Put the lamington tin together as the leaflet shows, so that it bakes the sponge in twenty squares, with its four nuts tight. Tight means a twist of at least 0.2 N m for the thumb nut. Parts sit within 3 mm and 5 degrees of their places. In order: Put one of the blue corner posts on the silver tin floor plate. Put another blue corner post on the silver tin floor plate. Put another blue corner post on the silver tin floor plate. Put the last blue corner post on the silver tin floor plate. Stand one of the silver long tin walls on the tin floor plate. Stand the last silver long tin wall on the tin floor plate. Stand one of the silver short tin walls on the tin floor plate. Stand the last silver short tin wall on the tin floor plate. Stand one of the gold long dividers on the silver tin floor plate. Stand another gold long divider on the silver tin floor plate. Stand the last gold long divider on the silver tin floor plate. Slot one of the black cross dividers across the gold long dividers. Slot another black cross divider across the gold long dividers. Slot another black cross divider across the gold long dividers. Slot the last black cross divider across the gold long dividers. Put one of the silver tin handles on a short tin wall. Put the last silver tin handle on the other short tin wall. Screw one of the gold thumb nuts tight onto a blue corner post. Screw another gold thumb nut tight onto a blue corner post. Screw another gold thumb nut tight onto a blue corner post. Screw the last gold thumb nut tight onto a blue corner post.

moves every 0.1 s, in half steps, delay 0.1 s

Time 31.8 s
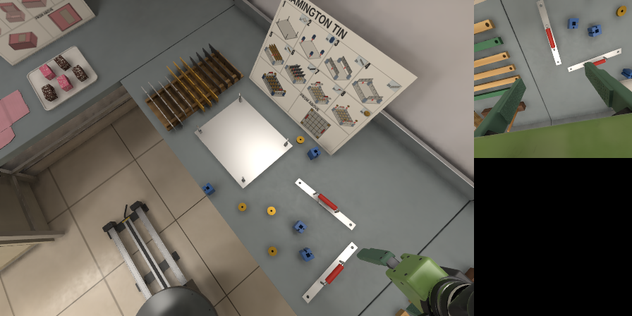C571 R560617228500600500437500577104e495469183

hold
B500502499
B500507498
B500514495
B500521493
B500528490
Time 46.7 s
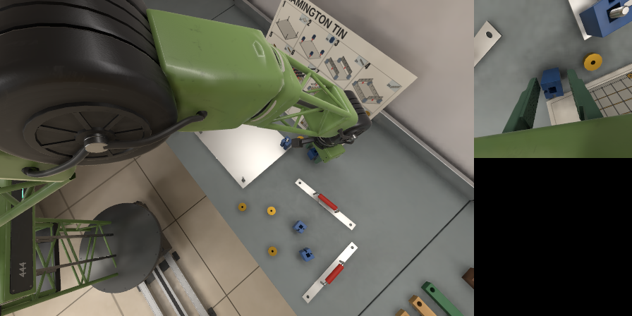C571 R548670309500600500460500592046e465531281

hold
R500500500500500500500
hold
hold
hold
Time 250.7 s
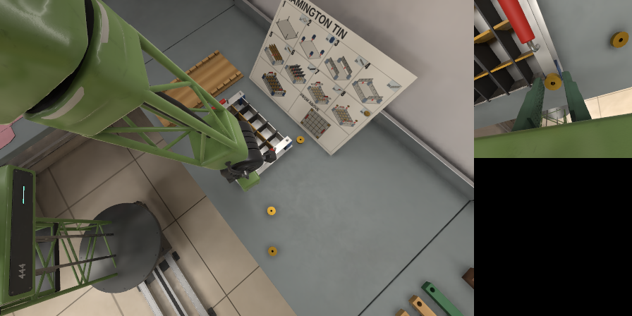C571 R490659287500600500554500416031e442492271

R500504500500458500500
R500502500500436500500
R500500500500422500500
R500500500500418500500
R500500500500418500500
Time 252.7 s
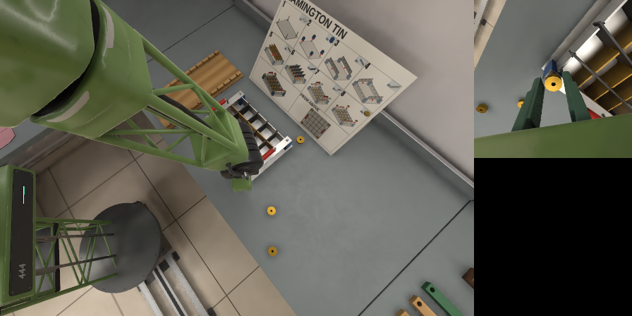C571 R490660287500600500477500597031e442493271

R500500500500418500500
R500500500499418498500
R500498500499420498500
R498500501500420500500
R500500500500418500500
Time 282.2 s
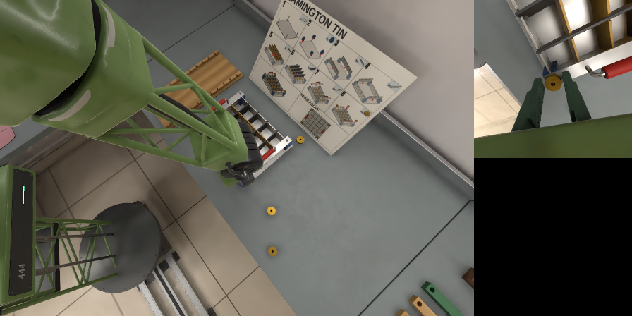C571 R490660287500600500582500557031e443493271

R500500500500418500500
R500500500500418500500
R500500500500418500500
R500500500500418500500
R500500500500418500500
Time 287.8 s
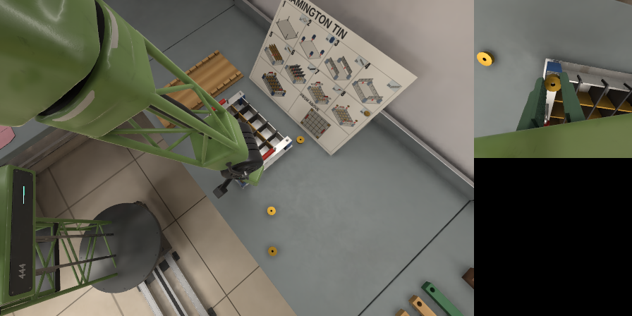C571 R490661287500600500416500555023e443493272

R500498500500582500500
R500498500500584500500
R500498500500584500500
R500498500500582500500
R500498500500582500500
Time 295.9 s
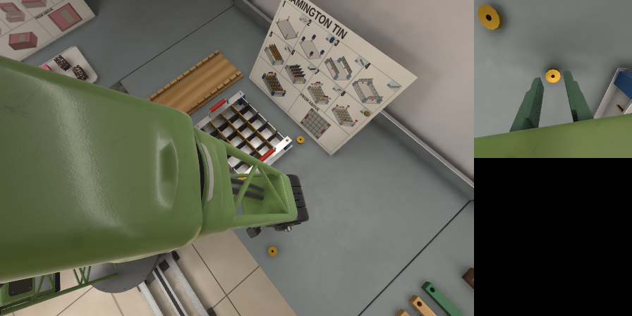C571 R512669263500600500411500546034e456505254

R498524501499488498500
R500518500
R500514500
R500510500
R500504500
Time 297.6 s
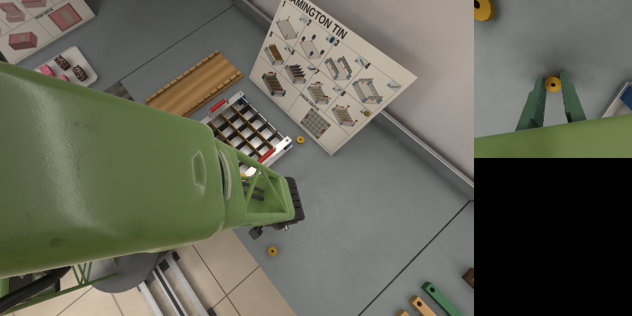C571 R512674263500600500409500542024e458508254

R500482500
R500470500
R500460500
R500448500501496502500
R500438500501488502500
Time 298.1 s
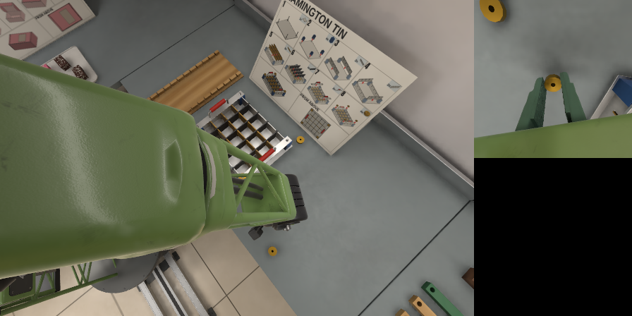C571 R511665263500600500409500540024e454502253

R500434500500478500500
R500434500500468500500
R498436501500464500500
R499440506500462500500
R494454528500462500500
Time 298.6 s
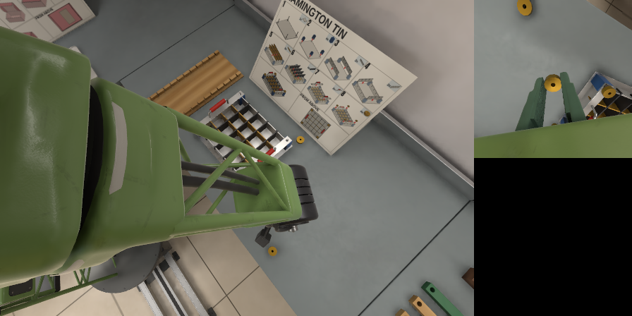C571 R511648264500600500401500513024e445490252

R489474550500462500500
R486492563500462500500
R484496564500462500500
R484498564500462500500
R486500563500464500500
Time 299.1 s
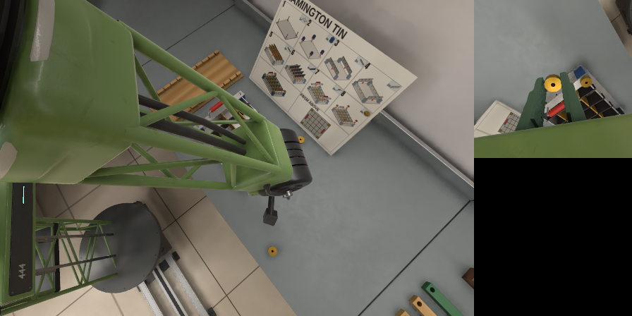C571 R508644279500600500403500478024e441488262

R486500563501464502500
R486500563501462502500
R485502566500462500500
R485500566502462499500
R485500566502462499500
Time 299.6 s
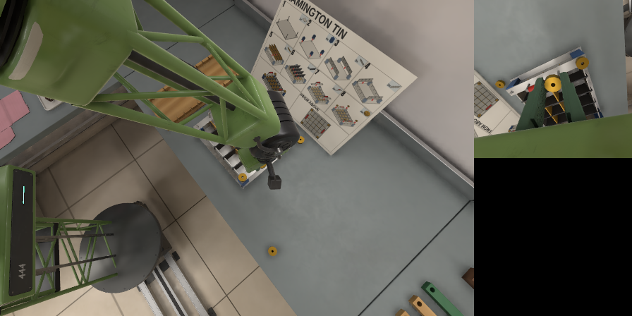C571 R504645295500600500414500449024e439489271

R486500563500464500500
R486500563500464500500
R486500563500462500500
R486500563500462500500
R484500564500462500500
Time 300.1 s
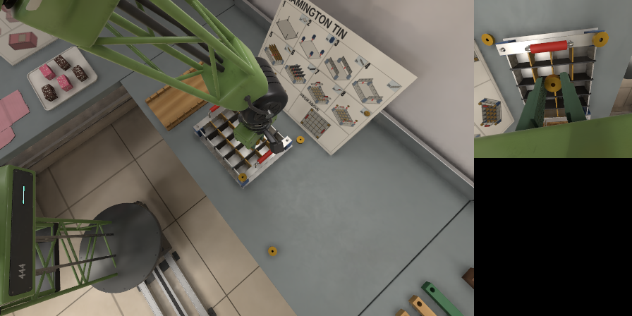C571 R500645313500600500440500420024e435490284

R484500564500462500500
R484498564502462499500
R487500565500464500500
R484500564500464500500
R485500566500462500500
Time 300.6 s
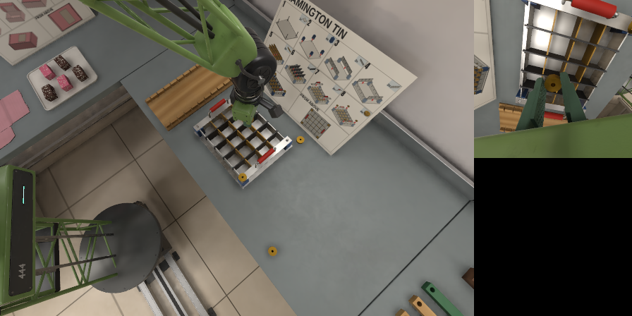C571 R495645331500600500471500404024e431492295

R484498564500462500500
R484500564501462502500
R485502562503462501500
R486500563502462499500
R486500563500464500500
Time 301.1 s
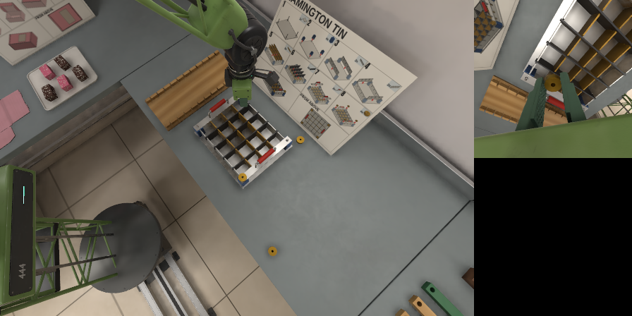C571 R491645348500600500506500400024e428495305

R484502564500464500500
R485508562500464500500
R488522548500472500500
R493540530500484500500
R497548514502492499500
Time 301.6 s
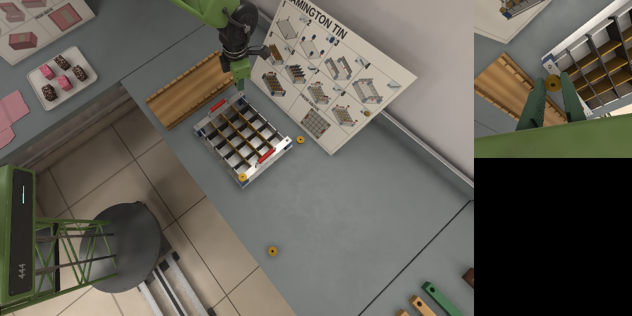C571 R488648361500600500532500405024e426499313

R498544504
R498532501
R500522500
R500510500
hold
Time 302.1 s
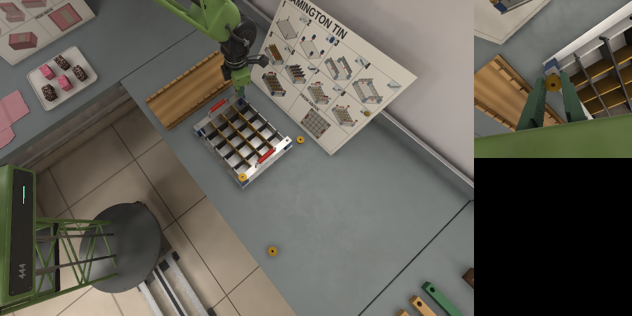C571 R488657362500600500534500406024e429505317

hold
R500500500
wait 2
R502502499
hold
R503504501
hold
R500504500
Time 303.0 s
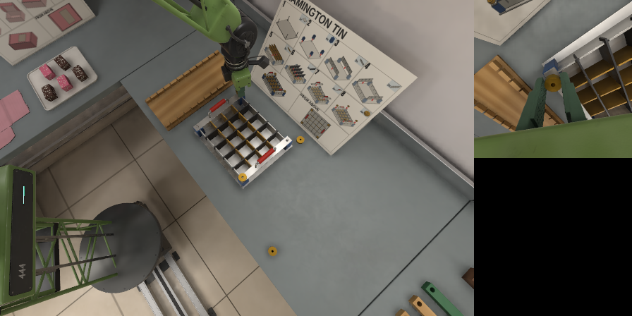C571 R488658362500600500534500406024e429506317

R498504501
R498506501
R500506500
R500506500
R500506500
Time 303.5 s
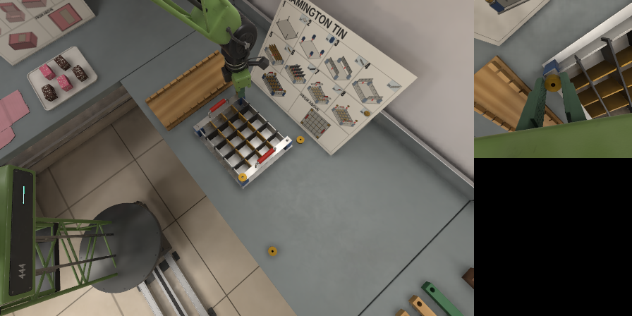C571 R488659362500600500534500406024e430507317

R500504500
R500502500
hold
hold
hold
R500502500500526500500
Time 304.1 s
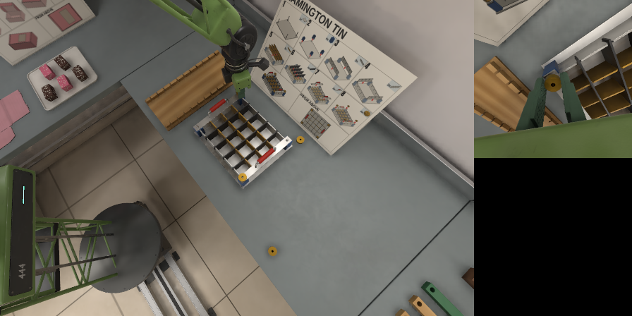C571 R488660362500600500534500406024e430507318

R500502500500552500500
R500502500500570500500
R500502500500580500500
R500502500501584502500
R500502500501584502500
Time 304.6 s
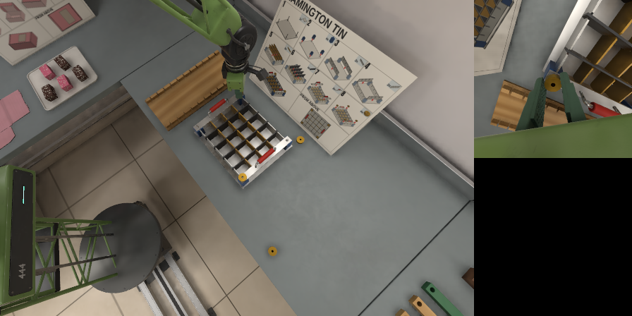C571 R488660362500600500472500404024e430507317

R500502500500584500500
R500502500500584500500
R499502498500584500500
R499502498500584500500
R499502498500582500500
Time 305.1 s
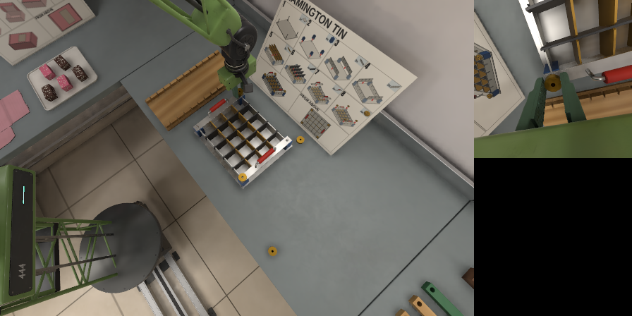C571 R488660362500600500413500451024e430507317

R499502498500582500500
R499502498500580500500
R499502498500580500500
R499502498500580500500
R499502498500582500500
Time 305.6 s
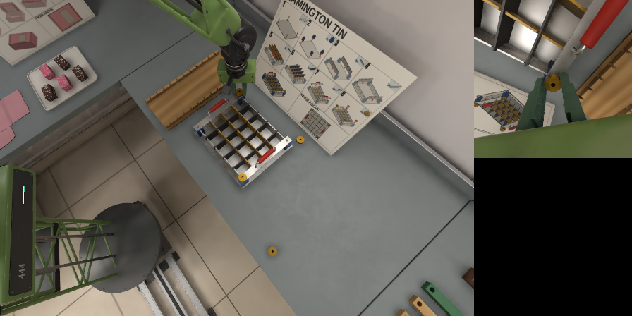C571 R488660362500600500403500524024e430507318

R499502498500582500500
R499502498500580500500
R499502498500580500500
R499502498500580500500
R499502498500582500500
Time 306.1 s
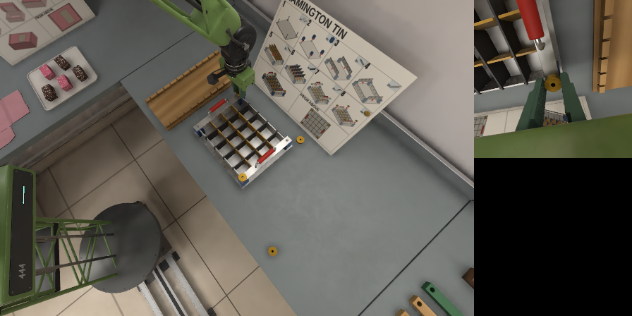C571 R488660362500600500445500584024e430507318

R499502498500584500500
R500502500500584500500
R500502500500584500500
R500502500500584500500
R500502500500584500500
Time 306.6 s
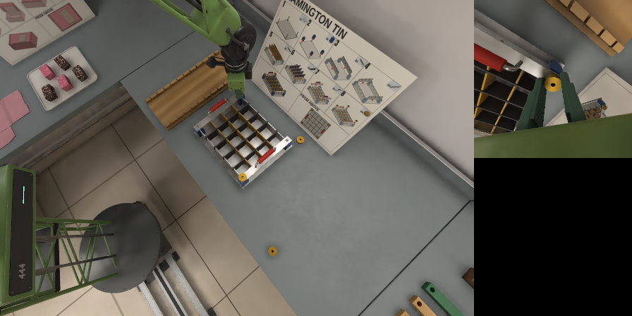C571 R488660362500600500512500599024e430507318

R500502500500584500500
R500502500500584500500
R500502500500584500500
R500502500500582500500
R500502500500582500500
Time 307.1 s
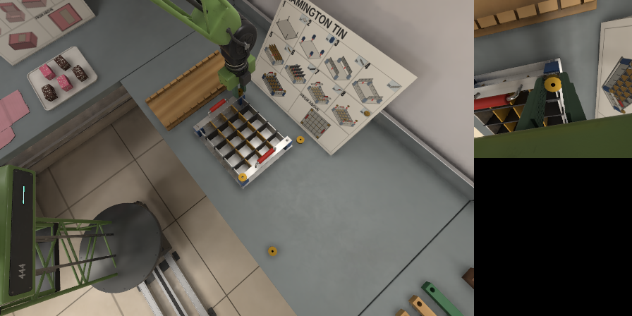C571 R488660362500600500583500556024e430507318

R500502500500584500500
R500500500500584500500
R500500500500584500500
R500500500500584500500
R500500500500584500500
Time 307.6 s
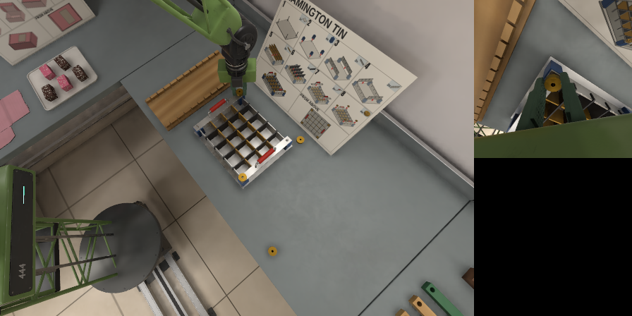C571 R488660362500600500598500481024e430507318

R502500499500576500500
R502502499500566500500
R500502500500542500500
R500502500500516500500
hold
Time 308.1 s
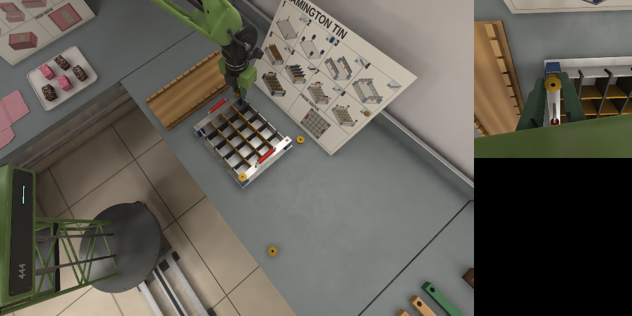C571 R488660362500600500579500438024e430507318

R500502500500500500500
hold
hold
R500498500
R500496500
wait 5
R500496500500500500515
R500496500500500500507
hold
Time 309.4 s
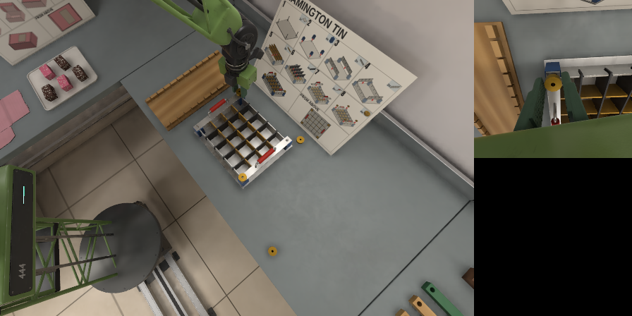C571 R488659362500600500579500438032e430507318

hold
R500502500500492500500
R499504498500476500500
R499506498500456500500
R499504498500436500500
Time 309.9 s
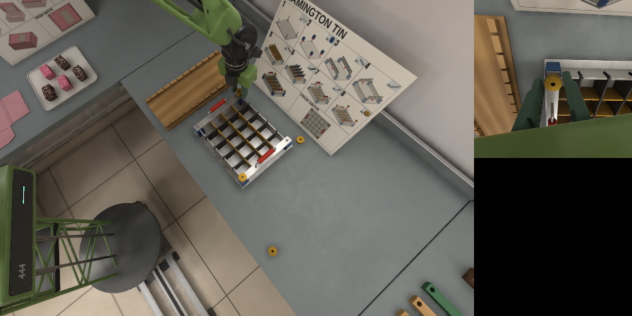C571 R488660362500600500588500453032e430507318

R500500500500422500500
R500500500500418500500
R500500500500416500500
R500500500500416500500
R500500500500418500500
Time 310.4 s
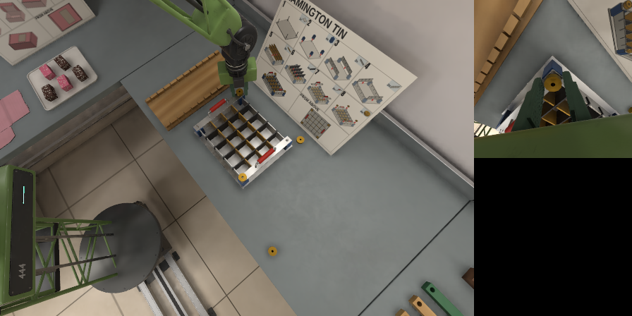C571 R488660362500600500597500526032e430507318

R498500501500418500500
R498500501500418500500
R500500500500418500500
R502500499500416500500
R500500500500416500500
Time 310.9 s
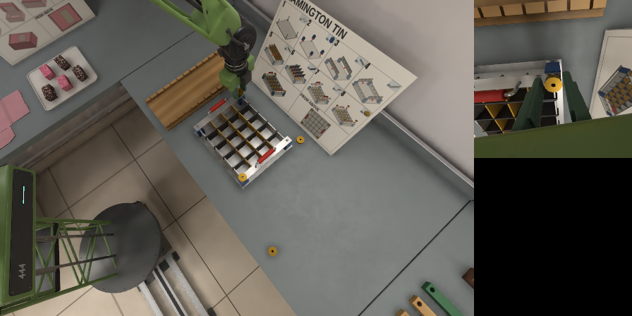C571 R488660362500600500552500586032e430507318

R500500500500418500500
R500500500500418500500
R500500500500418500500
R500500500500418500500
R500500500500416500500
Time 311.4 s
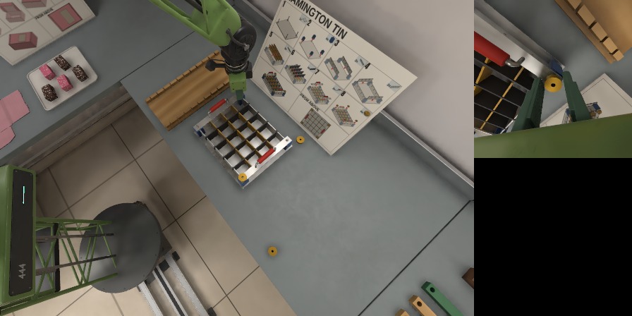C571 R488660362501600500478500597032e430507318

R500500500500416500500
R500500500500418500500
R500500500500418500500
R500500500500418500500
R500500500500418500500
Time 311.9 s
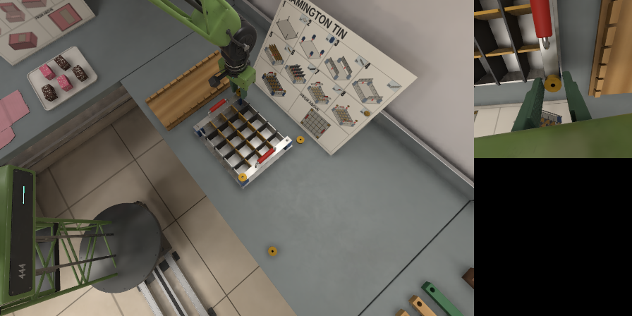C571 R488660362500600500420500560032e430507318

R500500500500418500500
R500500500500416500500
R500500500500416500500
R500500500500418500500
R500500500500418500500
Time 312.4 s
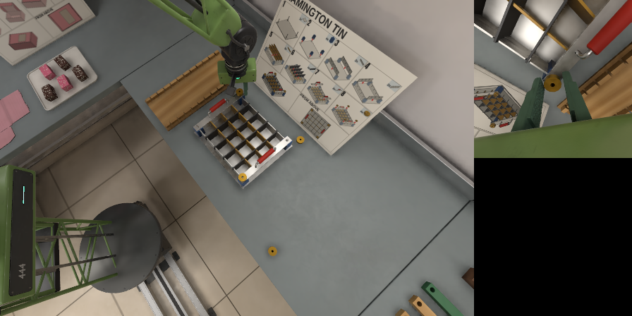C571 R488660362500600501401500488032e430507318

R500500500500418500500
R500500500500416500500
R500500500500416500500
R500500500500418500500
R500500500500418500500
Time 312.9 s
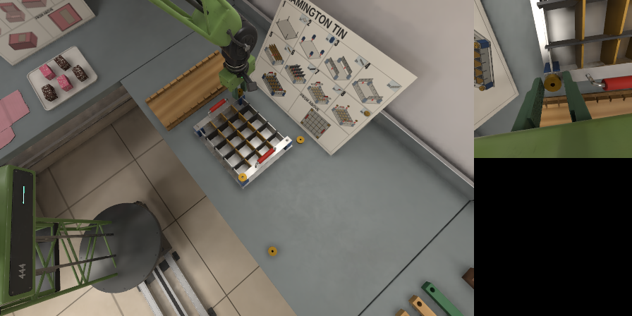C571 R488660362499600500443500418032e430507318

R500500500500418500500
R500500500500418500500
R500500500500416500500
R500500500500422500500
R500500500502432499500
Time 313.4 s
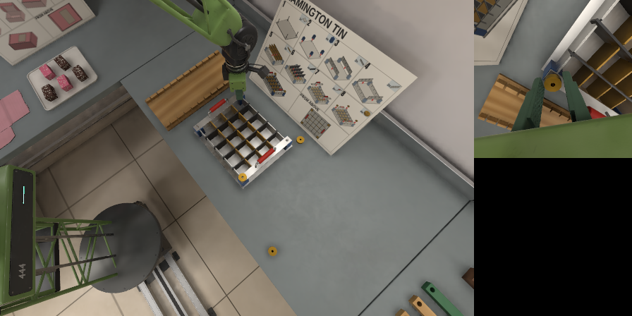C571 R488660362499600500509500400032e430507318

R500500500502450499500
R500500500500476500500
hold
R500500500
hold
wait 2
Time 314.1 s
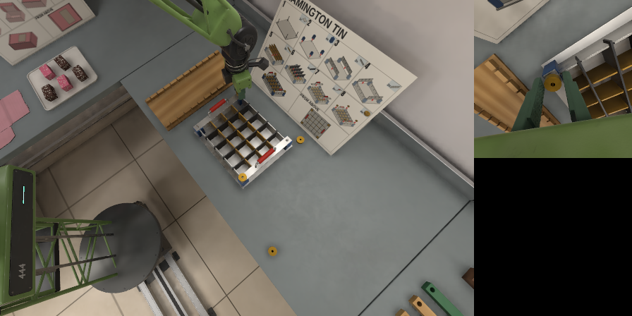C571 R488660362500600500537500407032e430507318

R500500500500500500483
hold
hold
hold
hold
hold
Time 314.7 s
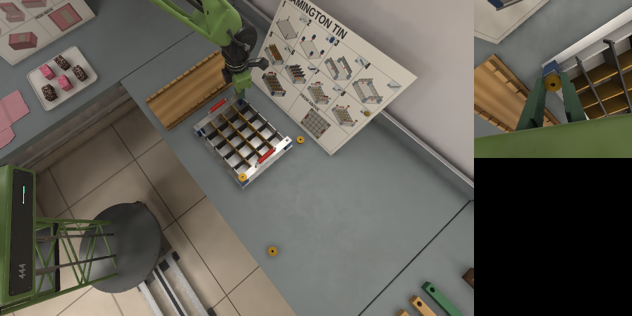C571 R488660362500600500537500407024e430507318

hold
hold
R500500500500526500500
R500500500500552500500
R500500500500568500500
R500500500500576500500
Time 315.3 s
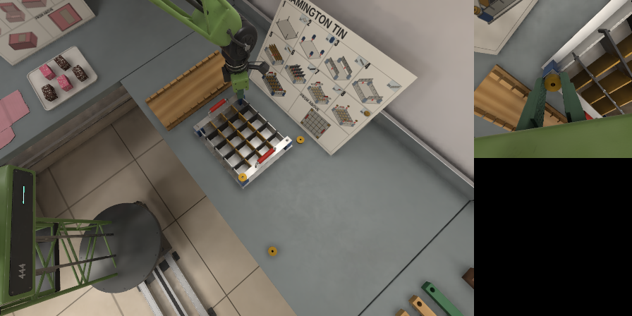C571 R488660362500600500506500400024e430507318

R500500500500580500500
R500500500500582500500
R500500500500582500500
R500500500500582500500
R500500500500580500500
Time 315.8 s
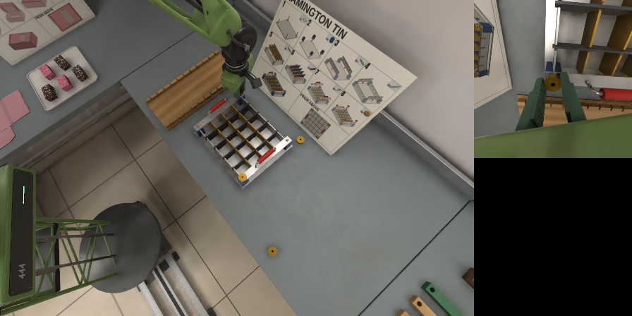C571 R488660362500600500442500418024e430507318

R499500498500580500500
R499500498500582500500
R499500498500582500500
R499500498500582500500
R499500498500582500500
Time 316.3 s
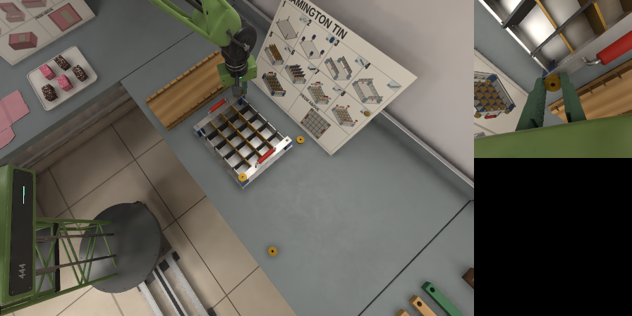C571 R488660362500600500401500488024e430507318

R499500498500580500500
R499500498500580500500
R499500498500582500500
R499500498500582500500
R499500498500582500500
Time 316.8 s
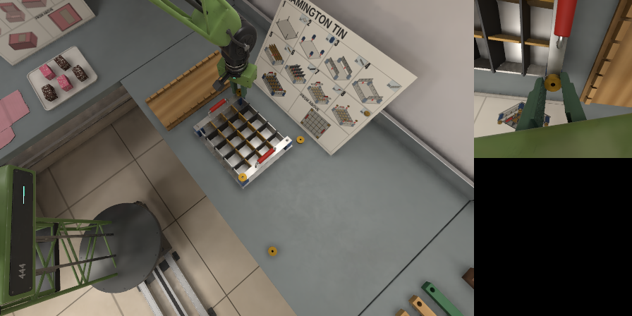C571 R488660362500600500419500559024e430507318

R499500498500580500500
R499500498500580500500
R499500498500582500500
R499500498500582500500
R499500498500582500500
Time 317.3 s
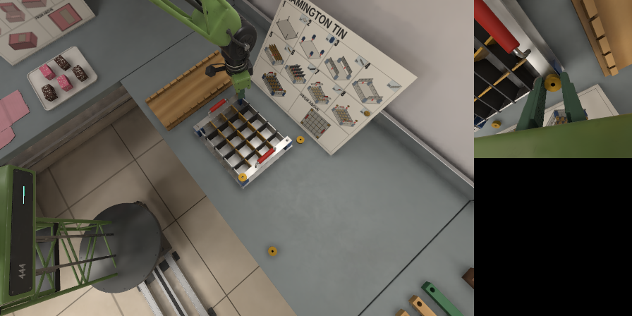C571 R488660362501600500474500597024e430507318

R499500498500582500500
R499500498500580500500
R499498498500580500500
R499498498500582500500
R499498498500582500500
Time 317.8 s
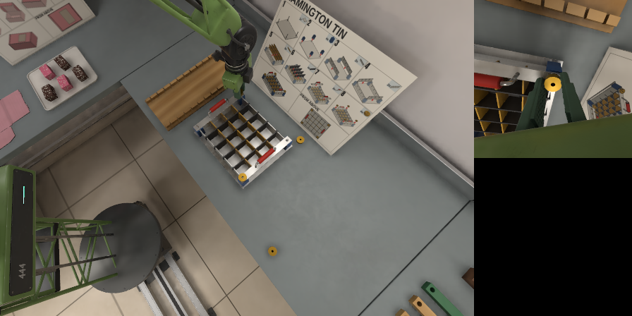C571 R488660362500600500554500584024e430507318

R499498498500582500500
R497498499500584500500
R498498501500584500500
R500498500500584500500
R500498500500584500500
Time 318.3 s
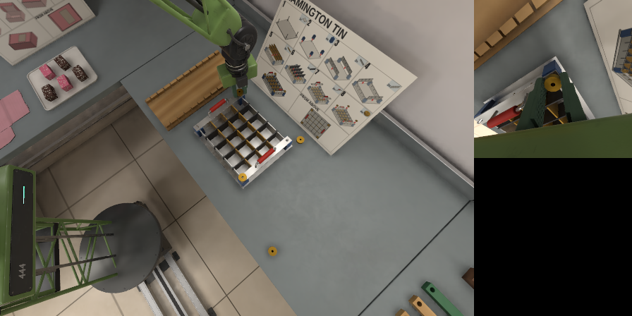C571 R488660362500600500598500522024e430507318

R500498500500584500500
R500498500500584500500
R500498500500582500500
R500498500500574500500
R500498500500558500500
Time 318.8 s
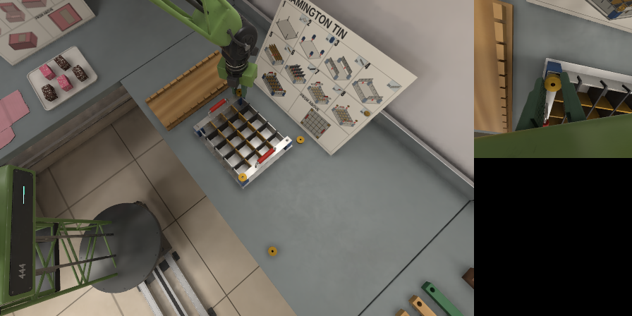C571 R488660362500600500586500450024e430508318

R500498500500532500500
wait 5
R500496500
hold
hold
R500496500500500500515
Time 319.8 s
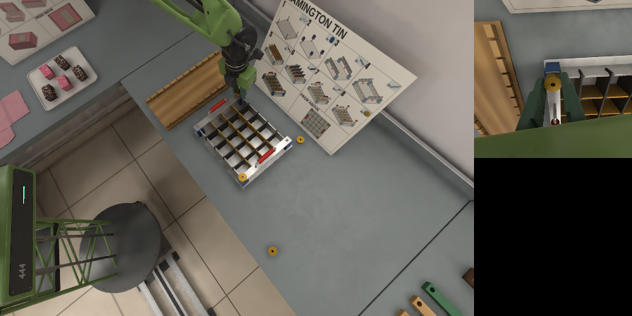C571 R488660362500600500579500438024e430507318

R500496500500500500507
hold
hold
R499502498500494500500
R497500499500482500500
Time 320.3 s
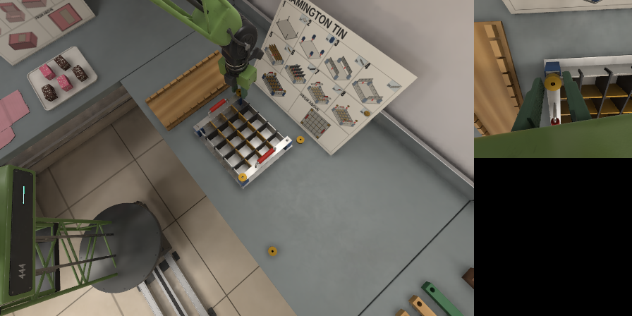C571 R488660362500600500579500438032e430507318

R500500500500464500500
R500500500500440500500
R500500500500424500500
R500500500500418500500
R500500500500418500500
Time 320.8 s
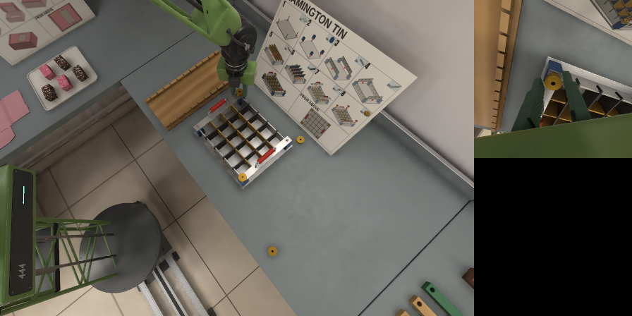C571 R488660362500600500600500491032e430507318

R500500500500418500500
R500500500500418500500
R500500500500416500500
R500502500500416500500
R500500500500418500500
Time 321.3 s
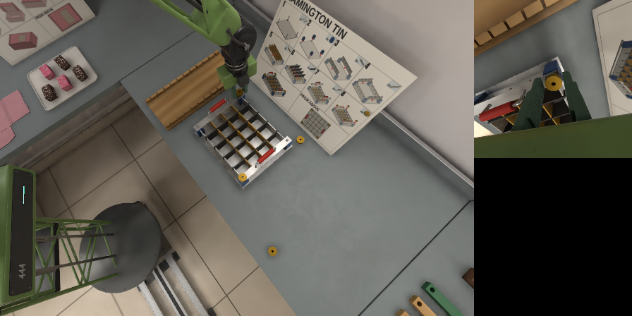C571 R488660362500600500578500563032e430507318

R500500500500418500500
R500500500500418500500
R500500500500418500500
R500500500500416500500
R500500500500416500500
